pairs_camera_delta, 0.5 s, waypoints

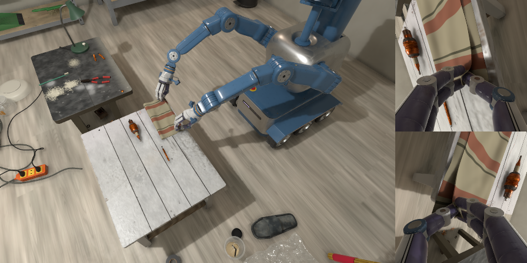R -205 -185 1214, -35 89 29, -38 15 -91, 0, tips 0 -12 144, 12 -1 146, -12 -1 146. L -100 -23 1105, -68 47 57, 73 33 60, 0, tips 0 10 145, 12 -2 147, -12 0 146. Camera 1266, 1 -56 -83

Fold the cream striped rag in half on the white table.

R: position x=+5 y=-3 z=+1 rotation rx=-0.4 ry=-0.6 rz=-0.2 grip=+11 thumb thumb_x=+0 thumb_y=-4 thumb_z=+2 index index_x=+0 index_y=+17 index_z=+1 middle middle_x=+0 middle_y=+16 middle_z=+1 | L: position x=+4 y=-3 z=+0 rotation rx=+0.5 ry=+0.5 rz=-0.4 grip=+8 thumb thumb_x=+0 thumb_y=+5 thumb_z=+0 index index_x=+0 index_y=-12 index_z=-1 middle middle_x=+0 middle_y=-14 middle_z=+0
